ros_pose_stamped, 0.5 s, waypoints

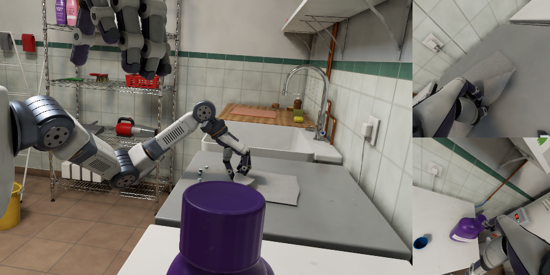R 537 72 1220, 0 0 -100, 100 0 0, 96, tips 15 -12 123, 21 106 124, 4 106 125, -13 107 122, -28 104 102. L 273 713 869, 4 2 -100, -85 -52 -4, 3, tips 17 -39 123, 21 -56 125, 4 -58 125, -12 -53 122, -28 -54 109. Base. Camera 803 -118 1228, -60 76 -24, 77 63 7
right_pose: {position: {x: 0.5373, y: 0.0717, z: 1.2199}, orientation: {x: -0.707, y: -0.707, z: 0.000, w: 0.000}}
right_gripper: {position: 0.0960}
right_thumb: {thumb_x: 0.0150, thumb_y: -0.0120, thumb_z: 0.1231}
right_index: {index_x: 0.0211, index_y: 0.1056, index_z: 0.1242}
right_middle: {middle_x: 0.0040, middle_y: 0.1062, middle_z: 0.1253}
right_ring: {ring_x: -0.0125, ring_y: 0.1067, ring_z: 0.1216}
right_little: {little_x: -0.0281, little_y: 0.1044, little_z: 0.1022}
left_pose: {position: {x: 0.2729, y: 0.7127, z: 0.8691}, orientation: {x: -0.872, y: 0.488, z: -0.009, w: 0.019}}
left_gripper: {position: 0.0026}
left_thumb: {thumb_x: 0.0168, thumb_y: -0.0391, thumb_z: 0.1234}
left_index: {index_x: 0.0210, index_y: -0.0555, index_z: 0.1250}
left_middle: {middle_x: 0.0037, middle_y: -0.0578, middle_z: 0.1252}
left_ring: {ring_x: -0.0124, ring_y: -0.0526, ring_z: 0.1218}
left_little: {little_x: -0.0281, little_y: -0.0540, little_z: 0.1087}
base: {forward: 0.0000, left: 0.0000, turn_left: 0.000}

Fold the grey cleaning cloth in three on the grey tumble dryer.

right_pose: {position: {x: 0.5375, y: 0.0720, z: 1.2198}, orientation: {x: -0.707, y: -0.707, z: 0.000, w: 0.000}}
left_pose: {position: {x: 0.2758, y: 0.7124, z: 0.8844}, orientation: {x: -0.873, y: 0.488, z: 0.005, w: -0.008}}
left_gripper: {position: 0.0000}
left_thumb: {thumb_x: 0.0178, thumb_y: -0.0571, thumb_z: 0.1164}
left_index: {index_x: 0.0197, index_y: -0.0448, index_z: 0.1210}
left_middle: {middle_x: 0.0046, middle_y: -0.0503, middle_z: 0.1224}
left_ring: {ring_x: -0.0124, ring_y: -0.0506, ring_z: 0.1218}
left_little: {little_x: -0.0270, little_y: -0.0526, little_z: 0.1087}
base: {forward: 0.0000, left: -0.0001, turn_left: 0.000}
